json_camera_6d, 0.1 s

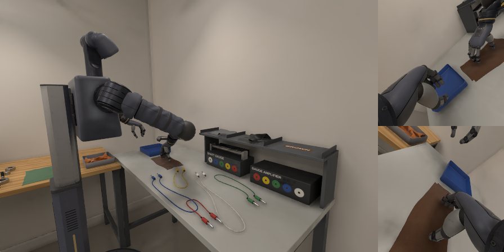R -162 225 1238, 1 98 17, -58 -14 81, 85, tips 15 -3 125, 21 96 126, 4 97 125, -12 97 121, -28 98 106. L -377 75 1350, 18 96 22, -89 26 -38, 26, tips 15 -26 124, 21 -68 125, 4 -67 125, -13 -68 122, -28 -70 110. Base. Camera 432, -2 -99 -15
{"right": {"position": [-0.162, 0.225, 1.238], "rotation": [-0.817, 0.109, -0.566, -0.576, -0.136, 0.806], "gripper": 0.085, "thumb": [0.015, -0.003, 0.125], "index": [0.021, 0.096, 0.126], "middle": [0.004, 0.097, 0.125], "ring": [-0.012, 0.097, 0.121], "little": [-0.028, 0.098, 0.106]}, "left": {"position": [-0.377, 0.075, 1.350], "rotation": [0.423, 0.127, -0.897, -0.888, 0.256, -0.382], "gripper": 0.026, "thumb": [0.015, -0.026, 0.124], "index": [0.021, -0.068, 0.125], "middle": [0.004, -0.067, 0.125], "ring": [-0.013, -0.068, 0.122], "little": [-0.028, -0.070, 0.110]}, "base": [0.000, 0.000, 0.000]}

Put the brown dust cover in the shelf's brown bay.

{"right": {"position": [-0.162, 0.234, 1.240], "rotation": [-0.817, 0.110, -0.565, -0.576, -0.136, 0.806], "gripper": 0.085, "thumb": [0.015, -0.003, 0.125], "index": [0.021, 0.097, 0.126], "middle": [0.004, 0.096, 0.126], "ring": [-0.012, 0.097, 0.121], "little": [-0.028, 0.098, 0.106]}, "left": {"position": [-0.377, 0.075, 1.350], "rotation": [0.423, 0.127, -0.897, -0.888, 0.256, -0.383], "gripper": 0.026, "thumb": [0.015, -0.026, 0.124], "index": [0.021, -0.068, 0.125], "middle": [0.004, -0.068, 0.125], "ring": [-0.013, -0.068, 0.122], "little": [-0.028, -0.070, 0.110]}, "base": [0.000, 0.000, 0.000]}
